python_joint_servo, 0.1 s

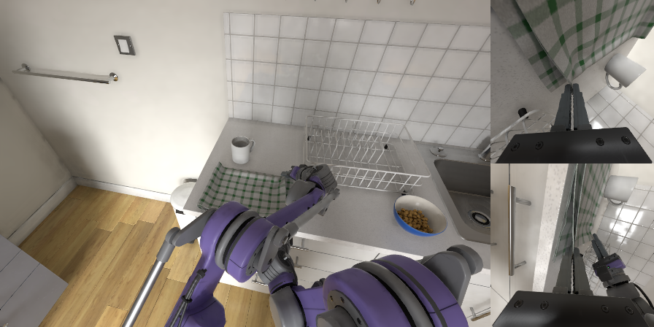R joints -30 26 160 -52 36 138, 508 2 28, 91 0 -42, 42 17 89, 3. L joints -26 46 118 -48 66 26, 696 8 35, 62 44 -65, 0 83 56, 3. Torso joints 332. Camera 37 18 707, 71 16 -69, 22 -98 0
right.servo_j([-0.522, 0.450, 2.791, -0.911, 0.627, 2.406])
right.gripper.move(0.003)
left.servo_j([-0.452, 0.799, 2.056, -0.843, 1.159, 0.446])
left.gripper.move(0.003)
torso.move(0.332)

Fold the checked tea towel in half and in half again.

right.servo_j([-0.523, 0.447, 2.790, -0.913, 0.633, 2.419])
right.gripper.move(0.000)
left.servo_j([-0.457, 0.802, 2.054, -0.845, 1.163, 0.449])
left.gripper.move(0.005)
